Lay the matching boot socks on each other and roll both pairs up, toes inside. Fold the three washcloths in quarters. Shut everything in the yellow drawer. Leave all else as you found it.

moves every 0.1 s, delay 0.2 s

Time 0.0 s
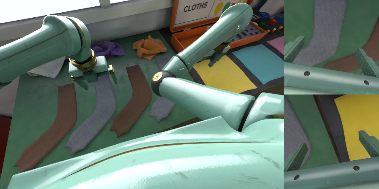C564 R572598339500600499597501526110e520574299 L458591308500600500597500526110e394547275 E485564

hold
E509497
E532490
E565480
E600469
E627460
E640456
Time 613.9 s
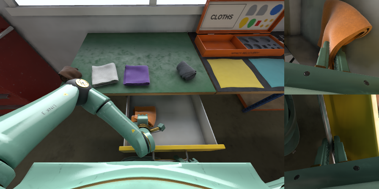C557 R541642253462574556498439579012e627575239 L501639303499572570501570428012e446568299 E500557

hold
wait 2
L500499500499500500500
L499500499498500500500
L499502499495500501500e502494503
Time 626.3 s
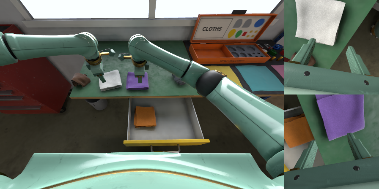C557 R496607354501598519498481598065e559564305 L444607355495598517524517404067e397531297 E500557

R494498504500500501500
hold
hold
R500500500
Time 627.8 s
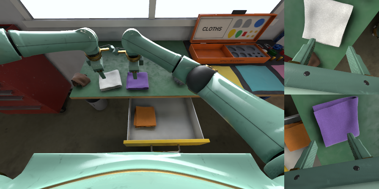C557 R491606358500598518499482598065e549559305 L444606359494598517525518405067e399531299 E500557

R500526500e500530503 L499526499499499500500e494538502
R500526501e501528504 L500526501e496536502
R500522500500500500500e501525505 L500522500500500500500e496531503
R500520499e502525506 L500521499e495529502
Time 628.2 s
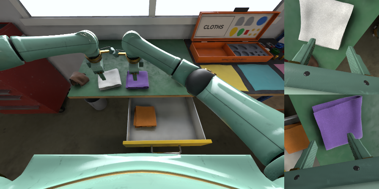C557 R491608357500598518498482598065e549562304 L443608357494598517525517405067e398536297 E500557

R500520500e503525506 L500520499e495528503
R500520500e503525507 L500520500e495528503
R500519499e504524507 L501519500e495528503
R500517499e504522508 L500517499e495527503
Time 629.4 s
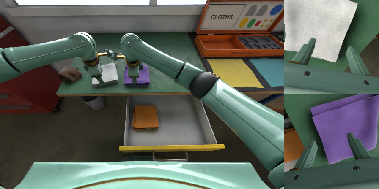C557 R491605349500598518498482598065e552563302 L443605349494598518525518405067e393542291 E500557

R501510500500501500500 L500510500
R500513500 L500513500
R500513500 L500514500
R501513499 L500514500500499499500
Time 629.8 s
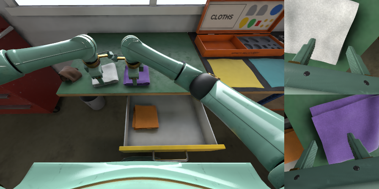C557 R491608349501598518499482598065e552564301 L443608349494598517525518405067e394544291 E500557

R501510499 L500511501
R501508499 L501507501
L500503500
L500502499
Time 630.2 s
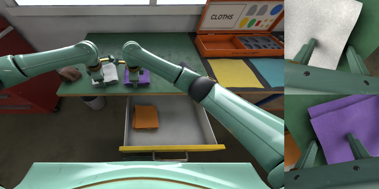C557 R491613349501598518499482598065e552566300 L443614350495598517526518405067e394547291 E500557

R500500500500501500500
hold
hold
R500501500500500500496 L500502499500500500494
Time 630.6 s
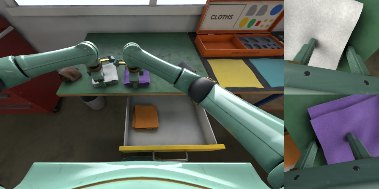C557 R491614349501598518500482598065e552567300 L443614350495598517526518405067e395547291 E500557

L500502500
R500502501501500500489 L499502501501500501488
R499502503503500500500 L499502502503500501500
R500501504504499500492 L499502502503500501490
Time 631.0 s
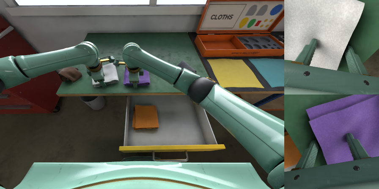C557 R491614349501598518500482598061e552567300 L443614350495598518526518405061e395547291 E500557

R500501504504499500500 L498502503504500501490
R500502504504500500493 L499502504504500502495
R500502504504500500500 L498502504504499502500
R500501504504500500494 L498502503504500501494
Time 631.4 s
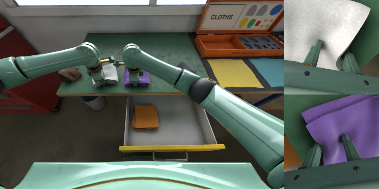C557 R491614350500597523499477597044e553568300 L443614351493597522526523406042e394547291 E500557

R500502505505500500500 L498502504504500501500
R500501504505500500495 L499501504504500501495
R500502504505500500500 L499502504505500501500
R500501504504500500497 L499501503505500501496
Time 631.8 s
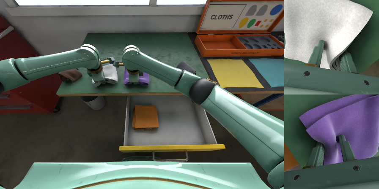C557 R491614352500596530499470596032e554568300 L442614353491596528525530408032e394548291 E500557

R500502503503500500500
R501502503502500500500 L499502502502500501500
hold
R501502502501501500500
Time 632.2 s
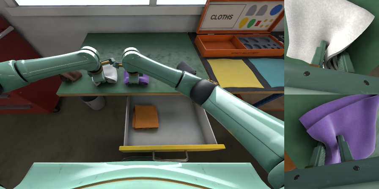C557 R491614353500594535499465594027e555569300 L442614354490593534525535410025e393549290 E500557

R500502501
hold
R500502501500500500490 L499502501500499500490
R500502501500500500490 L499502501500499500490
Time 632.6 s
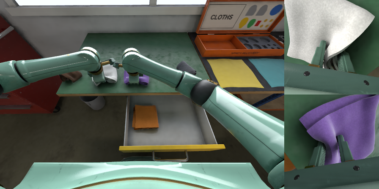C557 R491614353500593537500463593026e555569300 L442614354489593535524537410025e393549290 E500557

R500502501500500500490 L499502500500500500491
R501503500500500500490 L499502500500500500491
R501504500499500500492 L500503500499500500493
R500504500499500500492 L500504499499500500493
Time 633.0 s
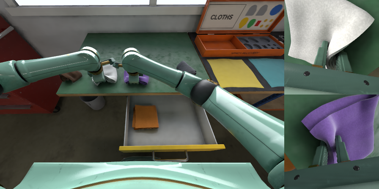C557 R491613353500593537500463593017e555569300 L442614355489593536525537411015e393549290 E500557

R500504500499500500492 L500504499499500500493
L500504499499500500493
L500504499499500500494
hold
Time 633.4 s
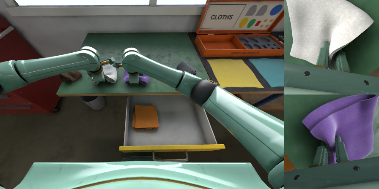C557 R491613354500593537500463593015e555569300 L442614355489593536525538411013e393549290 E500557

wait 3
R501499500501500500500 L500500499501500500500
R501493501504500500500 L499495500503500501500
R501486502506501500500 L499488502506500502500
R501480503508501500500 L499481502508500502500
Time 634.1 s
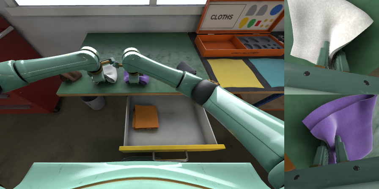C557 R491612353500592539499461592015e555569299 L442613354489592537525539411012e393548290 E500557

R500476503509500500500 L499477502508500502500
R500475503509500499500 L499476502507500502500
R501475502508500500500 L500476502508500502500
R502476501508500500500 L501476501508500502500
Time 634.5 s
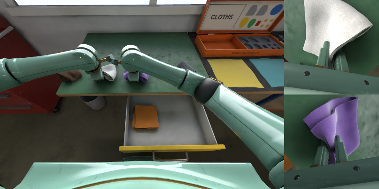C557 R491604355500588548500452588014e557568300 L442605355486588546523548416012e391546288 E500557

R504478499508500500500 L503477499507501502500
R506479497507500500500 L504478497507503502500
R509480495506500500500 L506479495506504502500
R510480494505500500500 L508480494505506501500
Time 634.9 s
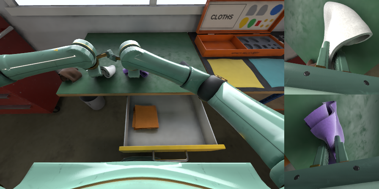C557 R492595355500582558500442582014e559566301 L442595356485582555521557421012e389543288 E500557

R512481492505500500500 L510481493505507501500
R512483491505500499500 L511482493505506501500
R510487492504500499500 L509485494505505501500
R507491494503500500500 L507489495503504501500
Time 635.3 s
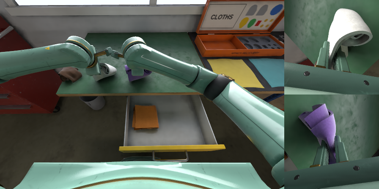C557 R497587352500577563500437577014e564565302 L446587353489577562514563424012e388541286 E500557

R504495497
hold
hold
hold
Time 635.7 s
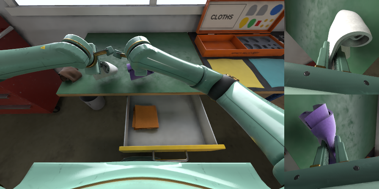C557 R499583350500575566500434575014e567565301 L448584352491575565510566425012e387540286 E500557

L501499499
hold
R500499499
hold
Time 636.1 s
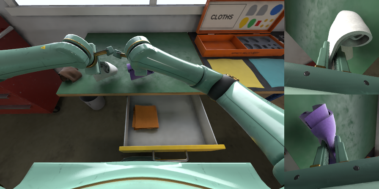C557 R499583350500575566500434575014e567565301 L448584352491575565510566425012e387540286 E500557

R499499499
hold
R500499499
hold
